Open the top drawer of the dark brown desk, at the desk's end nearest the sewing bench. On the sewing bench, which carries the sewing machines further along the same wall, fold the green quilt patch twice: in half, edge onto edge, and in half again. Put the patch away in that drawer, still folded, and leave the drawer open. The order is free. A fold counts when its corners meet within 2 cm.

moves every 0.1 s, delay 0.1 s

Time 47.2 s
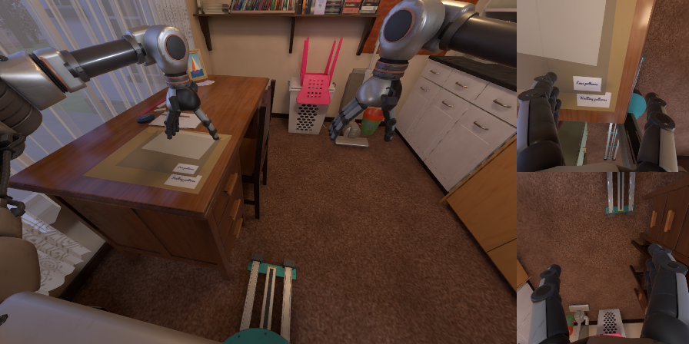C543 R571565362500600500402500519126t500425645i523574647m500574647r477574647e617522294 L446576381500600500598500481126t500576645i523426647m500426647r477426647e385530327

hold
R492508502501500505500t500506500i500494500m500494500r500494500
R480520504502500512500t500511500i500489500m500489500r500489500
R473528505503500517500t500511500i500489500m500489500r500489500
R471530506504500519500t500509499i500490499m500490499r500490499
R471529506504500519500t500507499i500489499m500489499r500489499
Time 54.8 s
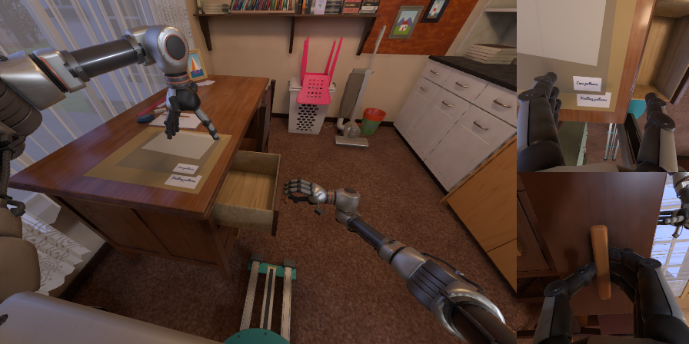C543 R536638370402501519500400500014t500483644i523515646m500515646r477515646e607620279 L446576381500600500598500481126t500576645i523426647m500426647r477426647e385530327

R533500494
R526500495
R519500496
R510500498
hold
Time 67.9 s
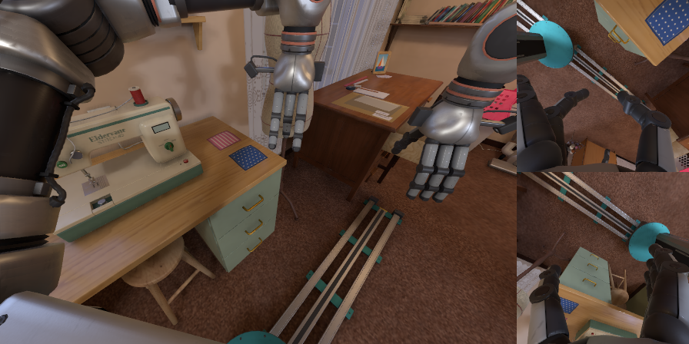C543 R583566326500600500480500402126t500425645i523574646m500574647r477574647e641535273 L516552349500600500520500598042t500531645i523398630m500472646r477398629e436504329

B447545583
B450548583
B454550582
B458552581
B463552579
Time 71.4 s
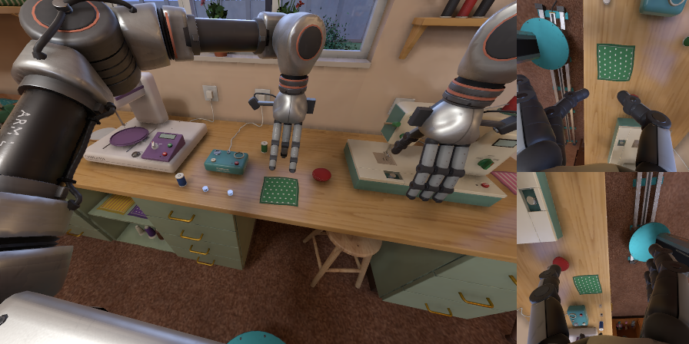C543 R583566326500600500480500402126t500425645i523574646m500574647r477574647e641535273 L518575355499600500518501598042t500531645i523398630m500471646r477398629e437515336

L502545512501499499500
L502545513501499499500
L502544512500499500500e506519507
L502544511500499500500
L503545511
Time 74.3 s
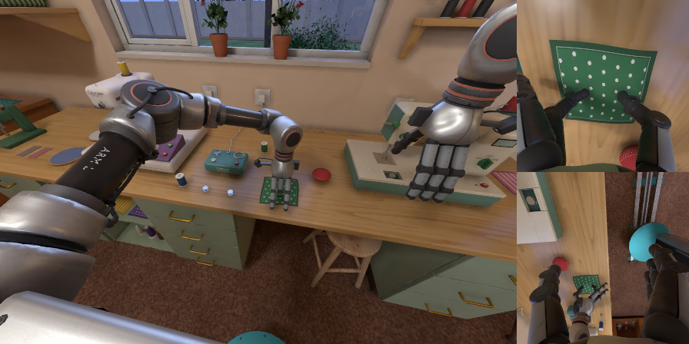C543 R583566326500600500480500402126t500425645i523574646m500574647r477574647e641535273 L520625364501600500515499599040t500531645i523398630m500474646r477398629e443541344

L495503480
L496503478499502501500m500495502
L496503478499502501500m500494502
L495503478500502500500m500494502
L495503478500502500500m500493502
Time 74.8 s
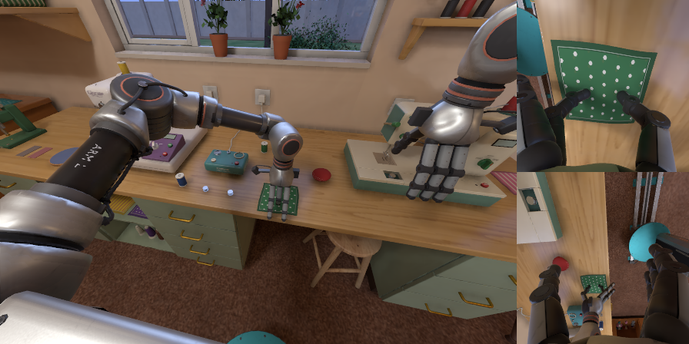C543 R583566326500600500480500402126t500425645i523574646m500574647r477574647e641535273 L517625354500600501518499598039t500530645i523398630m500474646r477398629e439538344

L496503482
L497503487499501501500t500501500m500492502
L498503493m500491502
L499503497500501500500
hold
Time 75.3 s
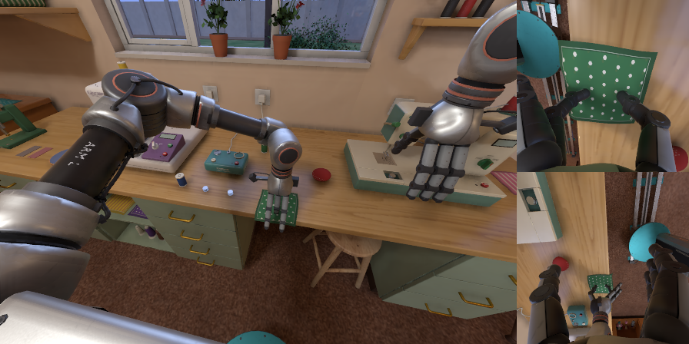C543 R583566326500600500480500402126t500425645i523574646m500574647r477574647e641535273 L516625347500600500520500598041t500531645i523398630m500472646r477398629e438537343

L500503499m500492501
L500498500t500497500m500499501
L499487497t500496499m500506499
L499477493502500500500t500486496i500502502m500524493r500504504
L497479486512500498500t500477492i500505504m500536485r500506505
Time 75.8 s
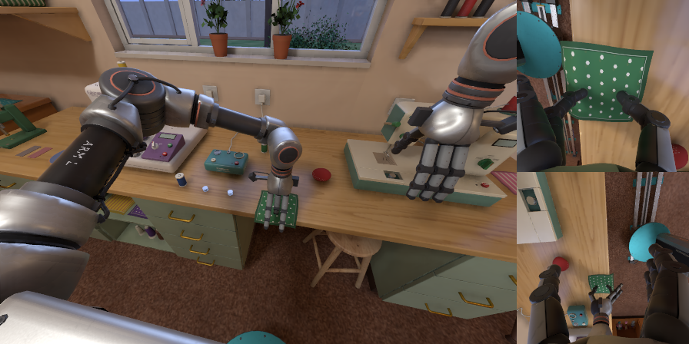C543 R583566326500600500480500402126t500425645i523574646m500574647r477574647e641535273 L516621346500600500520500598037t500528644i523398630m500473646r477398629e437533342

L496487479522500496500t500499500i500499499m500501500r500499499
L495492474525500495500t500507503m500485506
L494495472526500495500m500479508
L494503473526500496500
L495512476526500496500
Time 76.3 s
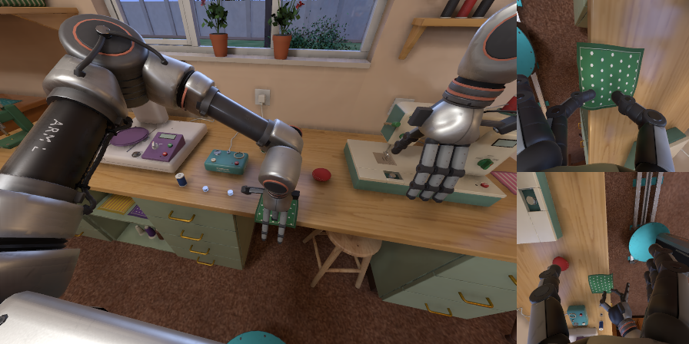C543 R583566326500600500480500402126t500425645i523574646m500574647r477574647e641535273 L513616335509591542519457589030t500525644i523398630m500477646r477398629e448514334

L496520479527499495500
L497523483526499495500e571529490
L500522494521500496500e549542499
L502520505515500497500e525544506
L502516512509499498500e505536510
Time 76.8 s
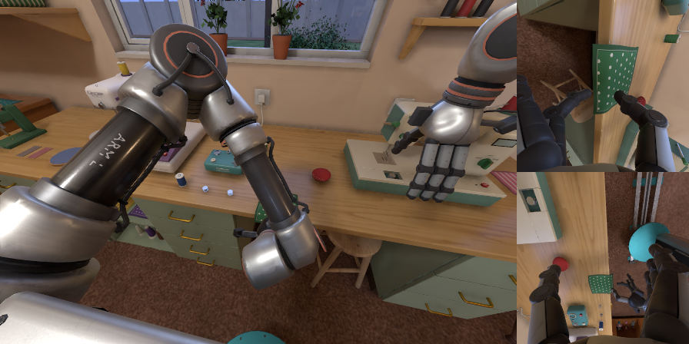C543 R583566326500600500480500402126t500425645i523574646m500574647r477574647e641535274 L511626328516563576513422562034t500526645i523397629m500475646r477397629e475528332

L502510513505499499500e493525511
L501505508e493515507
L500502503501500501500e498506502
Le501501500
hold
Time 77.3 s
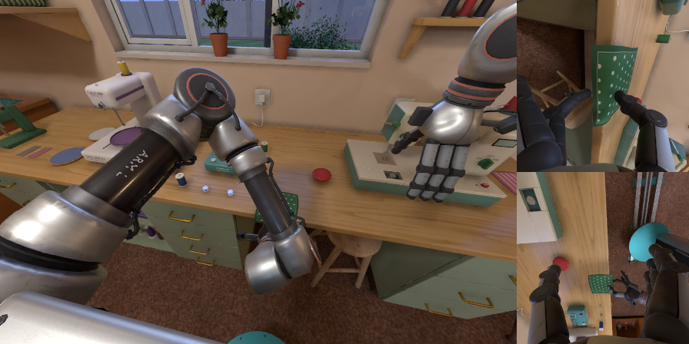C543 R583566326500600500480500402126t500425645i523574646m500574647r477574647e641535273 L512629332517558580512418556034t500526645i523397629m500475646r477397629e473535335

hold
L501501503
L501502505
hold
L500501501
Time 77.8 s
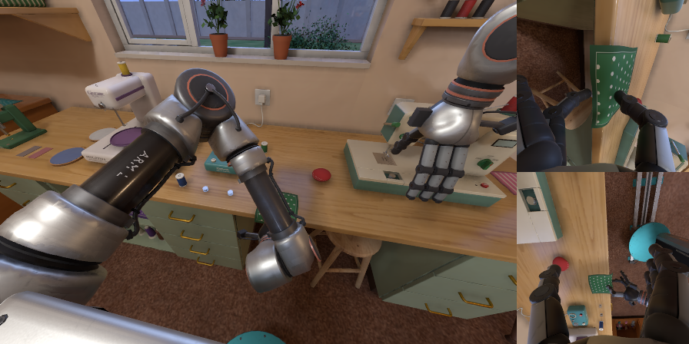C543 R583566326500600500480500402126t500425645i523574646m500574647r477574647e641536273 L513630334516557580512418556034t500526645i523397629m500475646r477397629e473535335

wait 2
Lt500497500m500502500
Lt500495500m500505500
hold
Lt500495500m500505500
Lt500495500m500505500
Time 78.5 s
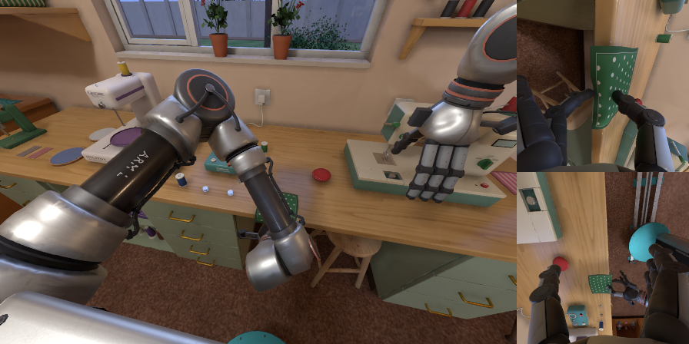C543 R583566326500600500480500402126t500425645i523574646m500574647r477574647e641536273 L513630334516558580512418556023t500521645i523397629m500480646r477397629e473535335

Lt500495500m500505500
Lt500495500m500505500
Lt500495500m500505500
L500500500t500494500m500505500
Lt500499499m500505500
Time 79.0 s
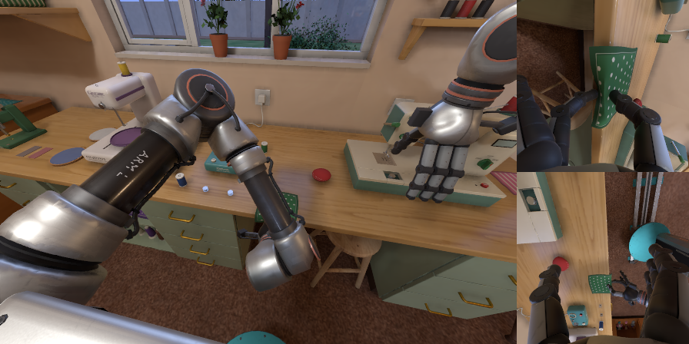C543 R583566326500600500480500402126t500425645i523574646m500574647r477574647e641536273 L513630334516557580512418556013t500518646i523397629m500487647r477397629e473535335

Lm500505500
Lt500497499m500501500
Lt500493498i500501501m500506497r500502501
Lt500491497i500504503m500508496r500505505
Li500505504r500506505
Lt500492498i500505504r500505504
L500500500i500506505m500505498r500506504
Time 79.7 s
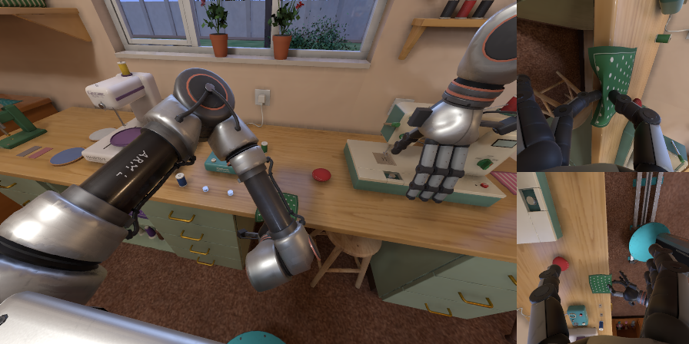C543 R583566326500600500480500402126t500425645i523574646m500574647r477574647e641536273 L513630334516557580512418556008t500517645i523401632m500491645r477402633e473535335

Li500506505r500505504
L500500500r500504503
L500499500i500502501
Li500499499m500503499
L500500500i500499499
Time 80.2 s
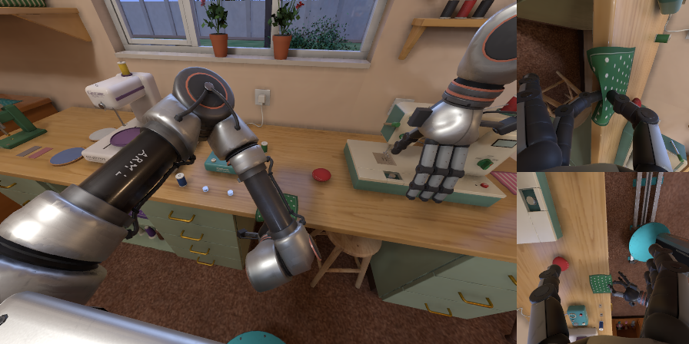C543 R583566326500600500480500402126t500425645i523574646m500574647r477574647e641536273 L513629333516557580512418556002t500514644i523408638m500494644r477408638e472535335

L500499500i500502501m500503499
Lt500496498
Lr500501501
hold
hold
hold
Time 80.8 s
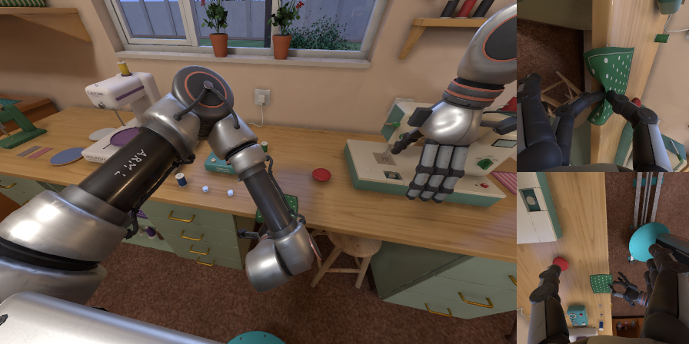C543 R583566326500600500480500402126t500425645i523574646m500574647r477574647e641536273 L513629333516558580512418556001t500513644i523410638m500494644r477409638e472534335

Lr500500499
hold
hold
Lr500499500
L500499500
L500498499
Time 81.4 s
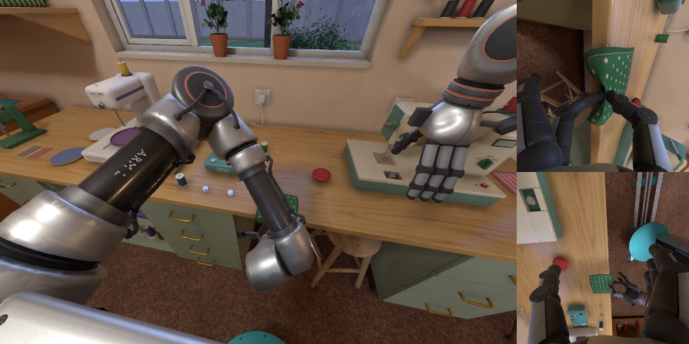C543 R583566326500600500480500402126t500425645i523574646m500574647r477574647e641536273 L513629333516558580512418556001t500513644i523410638m500494644r477408638e472534335

L500498499t500496499m500504499r500501501
L500498500t500495498i500502501m500505498r500502501
L500498500t500494498i500503502m500507498
Lt500493498i500505503m500508497r500502501
Lt500493497i500505503m500509496r500504503
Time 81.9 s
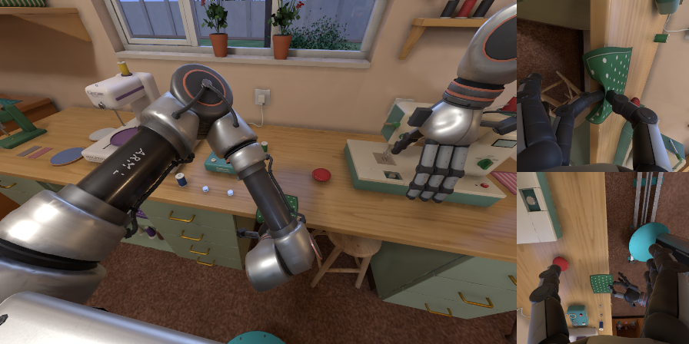C543 R583566326500600500480500402126t500425645i523574646m500574647r477574647e641536273 L513628333516558580512418556001t500512644i523412639m500494644r477411639e472534335

Lt500491496i500506503m500511495r500506503
Li500506503m500512495
Li500505503r500503502
Li500504502r500505502
L500499501499500500500
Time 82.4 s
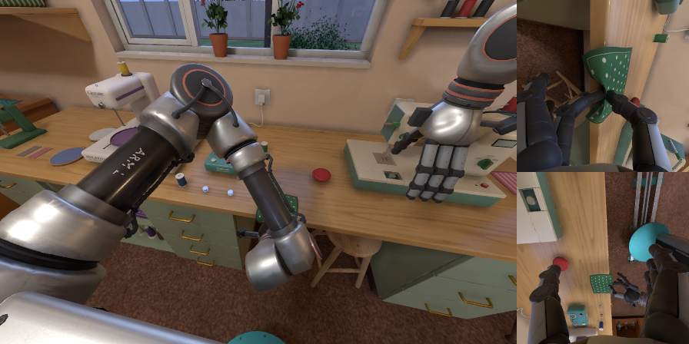C543 R583566326500600500480500402126t500425645i523574646m500574647r477574647e641536273 L513628333516558580512418556000t500512644i523420644m500494645r477417643e472534335

L500491504491500501500i500502501r500503501
L501482507482500503500m500511495r500502501
L501480510478500504500t500492497m500510496e448469505
L502482511476500505500i500499500m500511495r500501500
L503485512475500505500t500491496m500512494
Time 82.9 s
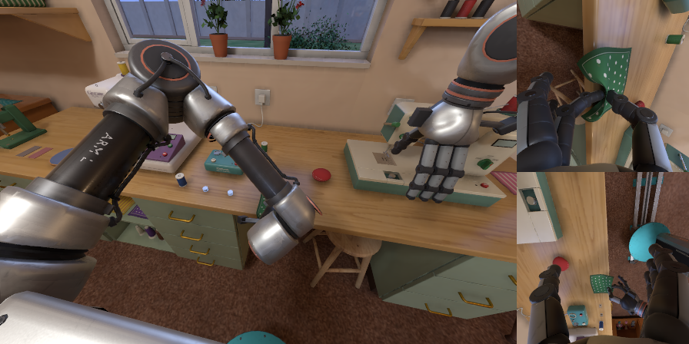C543 R583566326500600500480500402126t500425645i523574646m500574647r477574647e641536273 L513620336511580559517440578000t500512644i523421645m500494645r477422645e452522337

L503488514474500504500t500490496i500501500
L503492515474500504500i500501500
L503495515474500504500r500500501
L503497516474500504500
L504500517475500504500i500501500r500501501
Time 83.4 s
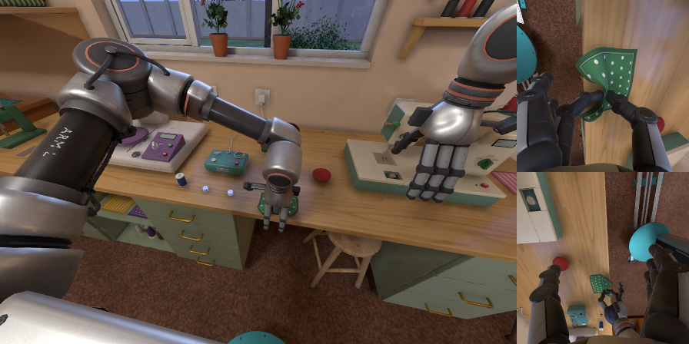C543 R583566326500600500480500402126t500425645i523574646m500574647r477574647e641535273 L515617342503598519519480596000t500512644i523422645m500494645r477421645e436530342

L504505517475500504500
L504509518475500504500
L503512517478500504500
L503513515481500504500
L503512512484500503500
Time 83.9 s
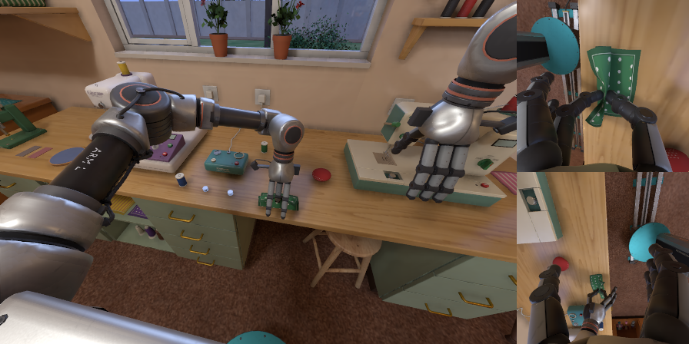C543 R583566326500600500480500402126t500425645i523574646m500574647r477574647e641535273 L516621351494595471519530594000t500512644i523423645m500494645r477422645e442548345

L502510509488500502500
L501506505494500501500
hold
hold
hold
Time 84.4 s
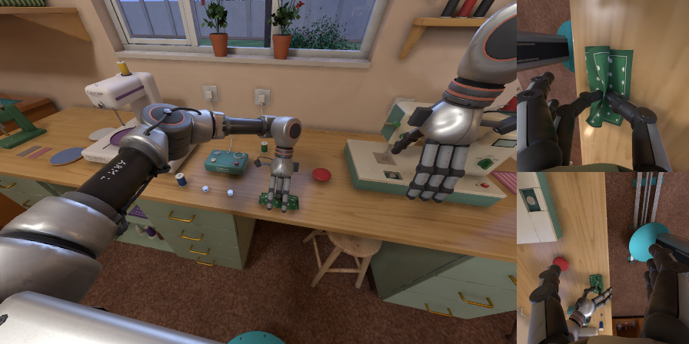C543 R583566326500600500480500402126t500425645i523574646m500574647r477574647e641535273 L517623353492591460518541589000t500512644i523423645m500494645r477422645e447553345

hold
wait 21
Lt500492497i500499500m500512495r500499499
Lt500499499i500491496m500502498r500491495
Lt500510500i500482490m500489501r500486492
Lt500516501m500481502r500481489
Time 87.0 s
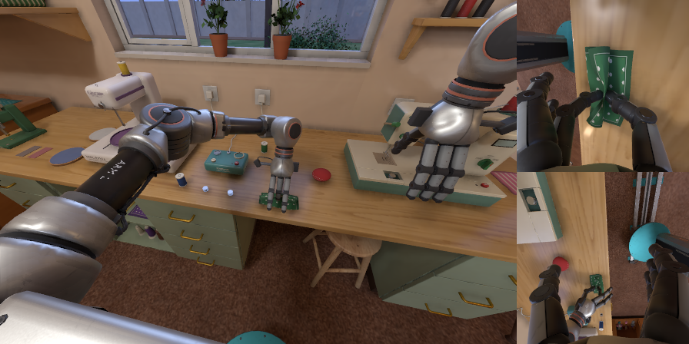C543 R583566326500600500480500402126t500425645i523574646m500574647r477574647e641535273 L517623353492591460518541590001t500512644i523418643m500493645r477418643e447553345

Li500487491m500481502r500484489
Li500489491m500488501r500488491
Lt500508501r500495496
Lt500508501i500495496
Lt500508501r500498498
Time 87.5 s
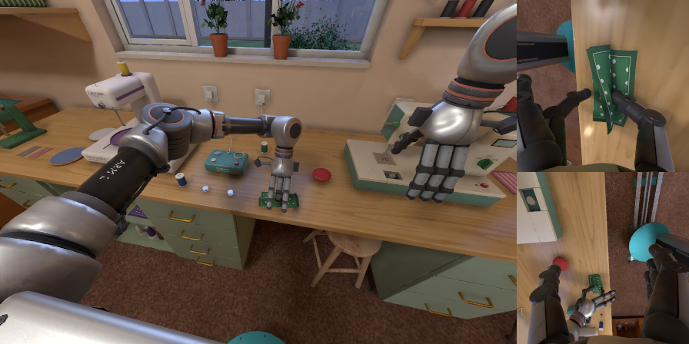C543 R583566326500600500480500402126t500425645i523574646m500574647r477574647e641536273 L517623353492591460518540590032t500524644i523399630m500474647r477399631e447553345

Lt500508501
Lt500508501r500499499
L499502500t500508501
L499502499t500508502
L499501498t500508502
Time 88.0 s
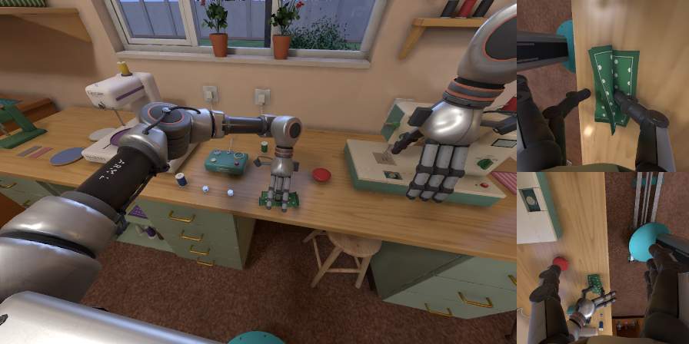C543 R583566326500600500480500402126t500425645i523574646m500574647r477574647e641536273 L517623353492592460518540590036t500527644i523397629m500474647r477398629e446553345

L499501497
L499502497
L499502497
L499502497
L499502497t500503501
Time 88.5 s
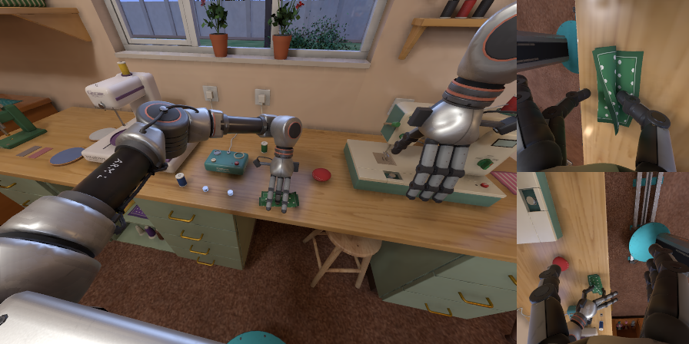C543 R583566326500600500480500402126t500425645i523574646m500574647r477574647e641536273 L517622352492592461518540590040t500531645i523397629m500474647r477398629e445552345

L499501497t500502501
L499501497t500501501
Lt500500501
L500502499t500499500
Lt500498500
hold
